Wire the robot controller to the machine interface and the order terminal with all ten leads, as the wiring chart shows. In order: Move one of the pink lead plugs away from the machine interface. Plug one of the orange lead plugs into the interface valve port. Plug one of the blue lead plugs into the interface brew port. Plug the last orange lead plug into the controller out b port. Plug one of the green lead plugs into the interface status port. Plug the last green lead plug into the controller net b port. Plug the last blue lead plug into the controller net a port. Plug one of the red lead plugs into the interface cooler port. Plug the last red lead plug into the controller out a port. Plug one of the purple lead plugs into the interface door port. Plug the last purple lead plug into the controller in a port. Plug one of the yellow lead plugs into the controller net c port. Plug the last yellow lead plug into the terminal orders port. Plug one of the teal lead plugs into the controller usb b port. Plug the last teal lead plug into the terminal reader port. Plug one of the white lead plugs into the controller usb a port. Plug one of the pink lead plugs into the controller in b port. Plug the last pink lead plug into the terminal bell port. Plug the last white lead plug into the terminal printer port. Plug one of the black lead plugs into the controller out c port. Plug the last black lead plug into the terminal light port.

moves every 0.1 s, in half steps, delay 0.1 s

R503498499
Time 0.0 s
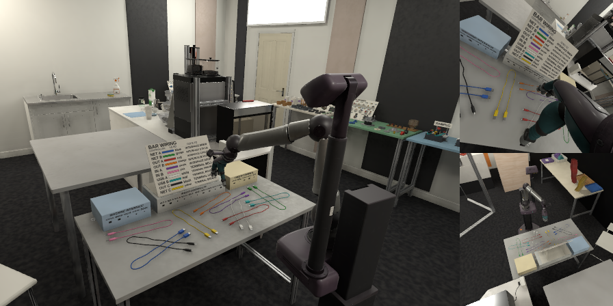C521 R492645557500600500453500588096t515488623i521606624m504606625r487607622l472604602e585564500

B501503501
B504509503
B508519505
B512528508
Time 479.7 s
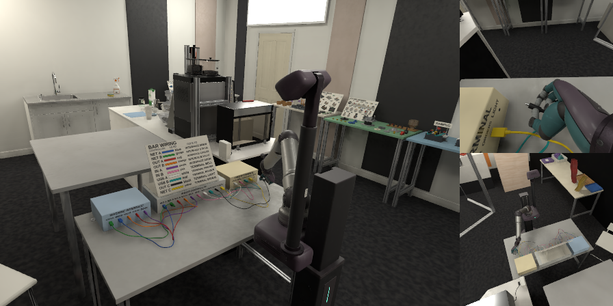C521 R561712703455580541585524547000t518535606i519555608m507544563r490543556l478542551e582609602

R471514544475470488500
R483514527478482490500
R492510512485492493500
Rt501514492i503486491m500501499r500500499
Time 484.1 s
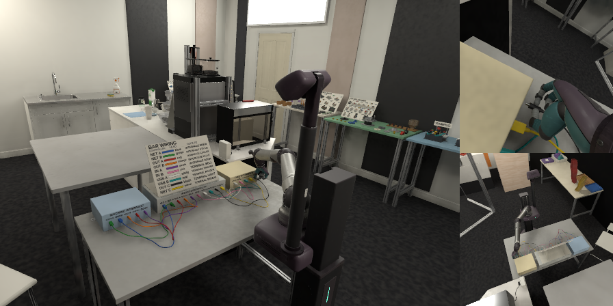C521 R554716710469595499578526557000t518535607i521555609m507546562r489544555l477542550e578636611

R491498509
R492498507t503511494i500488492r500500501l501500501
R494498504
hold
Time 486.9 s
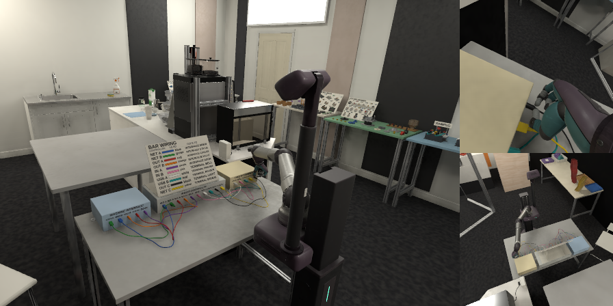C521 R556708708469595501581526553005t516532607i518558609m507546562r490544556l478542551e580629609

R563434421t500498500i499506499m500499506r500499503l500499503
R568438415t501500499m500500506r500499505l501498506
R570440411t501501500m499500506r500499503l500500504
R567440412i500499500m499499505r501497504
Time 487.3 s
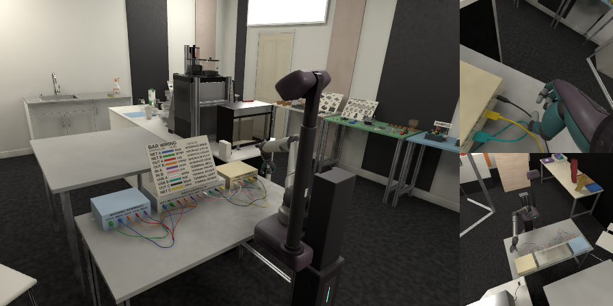C521 R568697694469595501581526553009t517530606i518564608m507545569r490542561l478540556e593607599

R563440417i500499500m500499505r500498504l500500502
R560440422m500500502
R552444431m500500502r500500502
R542450442r500500502l501500501
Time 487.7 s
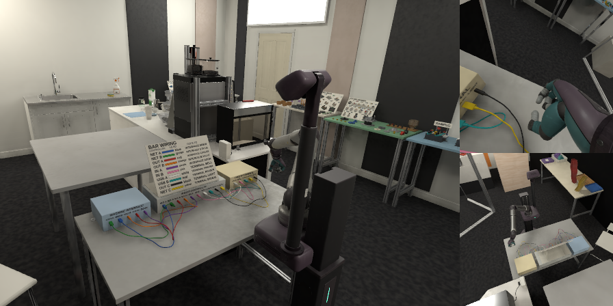C521 R579687680469595501581526553008t517531607i518563608m506544573r490540565l478540558e602593586

R529464456
R521474468
Rl500499501
hold
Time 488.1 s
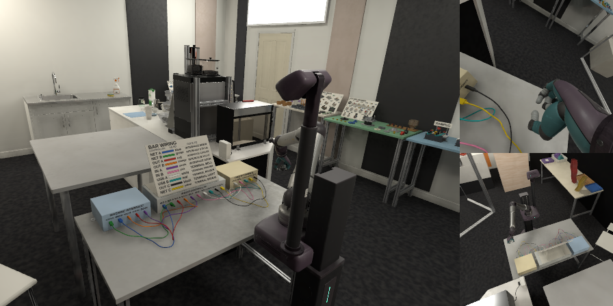C521 R583682674469595501581526553007t517531607i518563608m506543574r490540566l479539559e604588580

R502498496
hold
hold
hold
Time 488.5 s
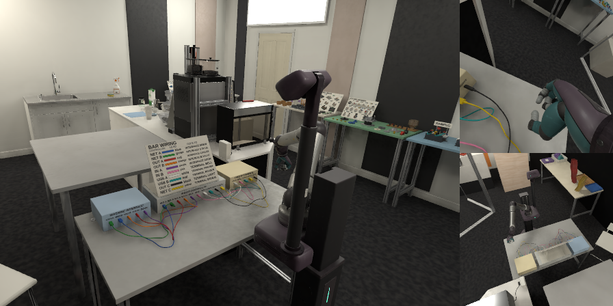C521 R584682674469595501581526553007t518531607i518563608m506543574r490540566l478539560e604588580

hold
hold
hold
hold
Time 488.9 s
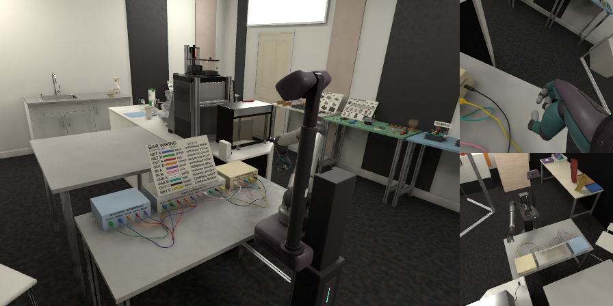C521 R584682674469595501581526553007t518531607i518563608m506543574r490540566l478539560e604588580

done
